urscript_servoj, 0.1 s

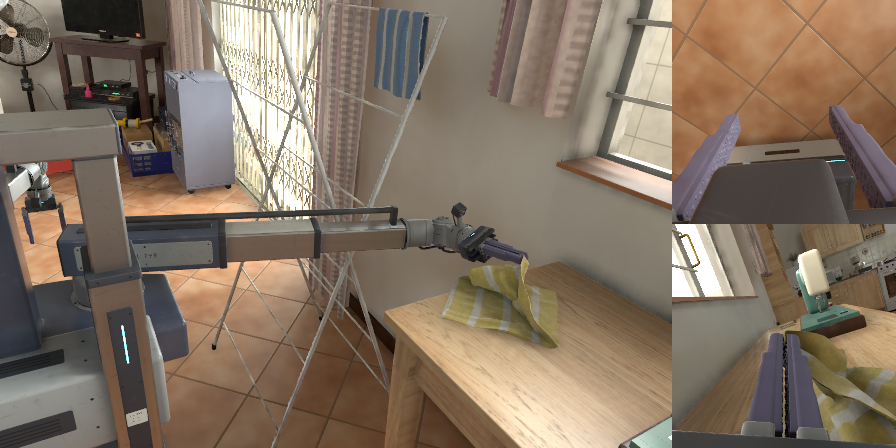R joints 106 188 188 77 73 119, -400 -919 863, -98 -1 21, -10 91 -41, 2. L joints -19 120 120 0 -90 19, 654 -42 577, 0 0 -100, 0 -100 0, 80. Torso joints 325. Camera -990 -148 1343, 78 -45 -43, -47 -88 5
servoj([1.8545, 0.188, 0.188, 1.3501, 1.2818, 2.0720]) # right
rq_move(249) # right
servoj([-0.3357, 0.120, 0.120, 0.0009, -1.5704, 0.3352]) # left
rq_move(0) # left
set_torso([0.325])

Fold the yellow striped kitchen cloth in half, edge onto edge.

servoj([1.8548, 0.194, 0.194, 1.3936, 1.2489, 1.7667]) # right
rq_move(255) # right
